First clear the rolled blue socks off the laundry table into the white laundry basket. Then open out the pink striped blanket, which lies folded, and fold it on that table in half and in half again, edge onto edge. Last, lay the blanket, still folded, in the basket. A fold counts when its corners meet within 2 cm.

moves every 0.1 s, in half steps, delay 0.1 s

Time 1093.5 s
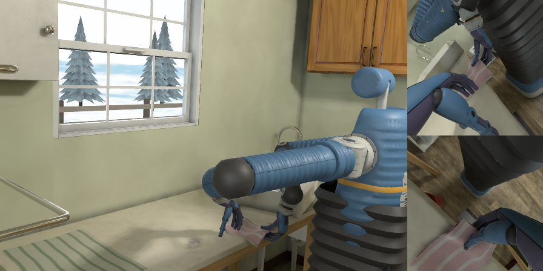C510 R578673662436553556539585465007t515533644i523553641m506556642r490559637e615602756 L537665635500600500433500426091t515512644i523406642m506406642r489405637e529572505

Ri499496499
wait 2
Ri499495498
Rt501505500m500498501r500498501
Rt501508500m500496498
Rm500495498
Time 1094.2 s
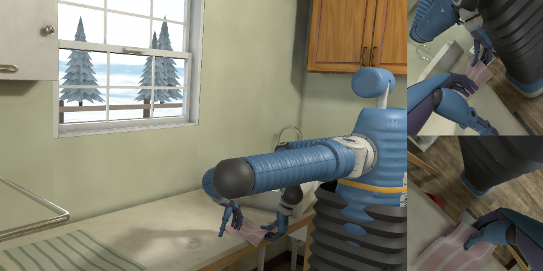C510 R578673662436553556539585465007t515531644i523551641m506555642r490559637e615602756 L537665635500600500433500426091t515512644i523406642m506406642r489405637e529572505

Rm500495498r500497499
Rm500496498r500497499
Rm500496498
Rm500495498
hold
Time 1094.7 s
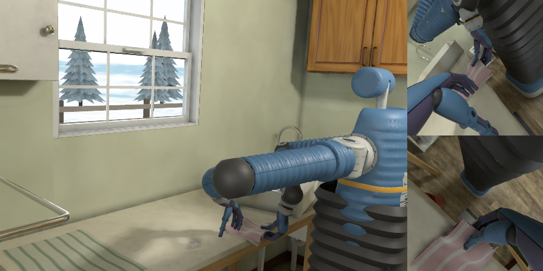C510 R578673662436553556539585465005t515532644i523552641m506552641r490555637e615602756 L537665635500600500433500426091t515512644i523406642m506406642r489405637e529572505

hold
hold
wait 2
R502478501494502495500
R499458502488502487500
R496446505485500484500
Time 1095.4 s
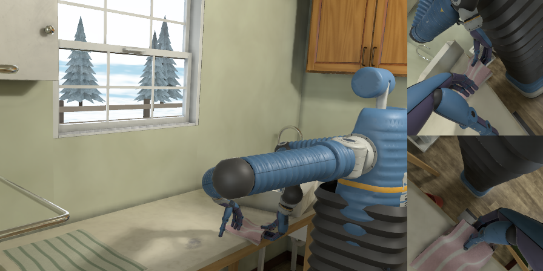C510 R578671662437554556540584464005t515532644i523552641m506551641r490555637e616602757 L537665635500600500433500426091t515512644i523406642m506406642r489405637e529573505

R493442508485500484500
R488436511484500481500
R481432516483500480500
R475432520481500479500
R471434525481502479500
